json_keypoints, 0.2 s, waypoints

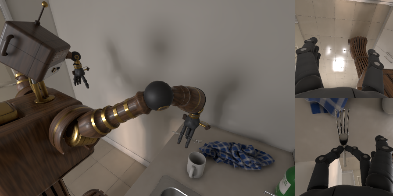R 523 -541 984, -2 7 -100, -100 4 2, 0, tips 0 -9 144, 23 84 143, 0 9 146, -23 83 143. L 434 370 1141, 0 0 -100, 0 -100 0, 126, tips 0 76 145, 23 -74 147, 0 -74 147, -23 -74 147. Camera -137 -731 1569, 72 53 -45, 59 -81 -2
{"right": {"points": [524.7, -550.0, 1103.3, 532.6, -541.8, 983.4, 512.6, -541.1, 983.8], "thumb": [0.0, -8.7, 144.3], "index": [23.0, 83.9, 142.6], "middle": [0.0, 8.8, 146.1], "ring": [-23.0, 83.2, 142.7]}, "left": {"points": [434.5, 370.7, 1261.1, 434.4, 297.4, 1141.3, 434.6, 443.5, 1140.9], "thumb": [0.0, 75.7, 144.9], "index": [23.0, -74.1, 146.5], "middle": [0.0, -74.1, 146.5], "ring": [-23.0, -74.1, 146.5]}}

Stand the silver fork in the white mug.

{"right": {"points": [517.4, -547.3, 1137.9, 519.8, -552.9, 1017.6, 499.9, -551.4, 1018.8], "thumb": [0.0, 10.0, 134.3], "index": [23.0, 81.0, 143.9], "middle": [0.0, -21.1, 128.2], "ring": [-23.0, 78.8, 145.0]}, "left": {"points": [434.5, 371.0, 1261.0, 434.5, 297.6, 1141.2, 434.6, 443.7, 1140.8]}}
